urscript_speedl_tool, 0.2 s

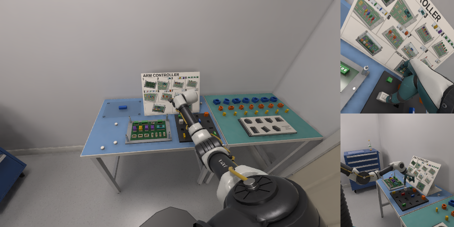R 91 605 679, 0 100 0, -10 0 99, 57, tips 15 -3 124, 15 95 125, 6 43 74, -10 40 66, -21 39 60. Base. Head -36 40. Camera 687, 2 68 74, 100 -3 0

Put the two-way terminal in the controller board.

speedl(in_tool([0.000, 0.016, 0.013, 0.00, 0.00, 0.00]), a=5)
rq_move(142)
set_thumb([0.000, 0.047, 0.001])
set_index([0.000, -0.052, 0.002])
set_middle([0.000, 0.000, 0.000])
set_ring([0.000, 0.000, 0.000])
set_little([0.000, 0.000, 0.000])
set_base([0.000, 0.000, 0.00])
set_head([0.00, 0.00])
